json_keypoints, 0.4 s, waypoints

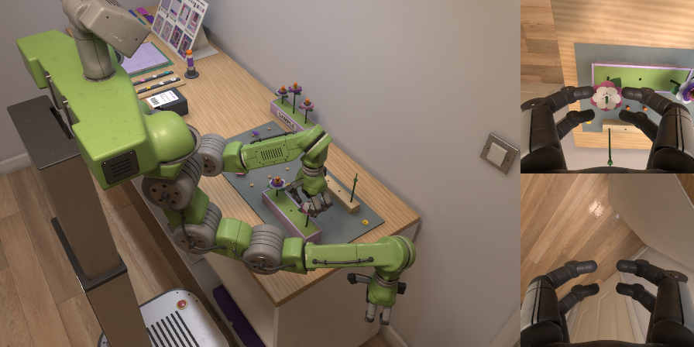R 444 -553 63, 0 0 -100, 72 69 0, 24, tips 19 -20 130, 18 20 130, -18 20 131, -18 -20 131. L 479 -223 157, 3 0 -100, 0 100 0, 34, tips 18 25 131, 18 -25 131, -18 -25 130, -18 25 131. Base. Camera -178 -898 1180, 42 59 -69, 82 -57 0
{"right": {"points": [444.7, -553.5, 182.6, 428.6, -568.4, 62.6, 460.1, -538.4, 62.5], "thumb": [18.6, -19.9, 130.2], "index": [18.4, 19.7, 130.1], "middle": [-18.4, 19.7, 130.7], "ring": [-18.4, -19.5, 130.7]}, "left": {"points": [476.1, -223.3, 276.6, 479.6, -196.3, 156.6, 479.4, -250.4, 156.6], "thumb": [18.5, 25.3, 130.7], "index": [18.4, -24.7, 130.5], "middle": [-18.4, -24.9, 130.5], "ring": [-18.4, 25.0, 130.9]}, "base": [0.0, 0.0, 0.000]}

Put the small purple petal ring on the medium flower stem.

{"right": {"points": [444.6, -553.5, 182.7, 428.5, -568.4, 62.7, 460.0, -538.4, 62.6], "thumb": [18.6, -19.8, 130.2], "index": [18.4, 19.8, 130.0], "middle": [-18.4, 19.9, 130.8], "ring": [-18.4, -19.8, 130.8]}, "left": {"points": [478.7, -207.3, 307.2, 482.2, -180.3, 187.3, 482.0, -234.2, 187.2], "index": [18.4, -25.0, 130.6], "middle": [-18.4, -25.0, 130.4], "ring": [-18.4, 25.1, 130.8]}, "base": [0.2, 0.1, 0.000]}
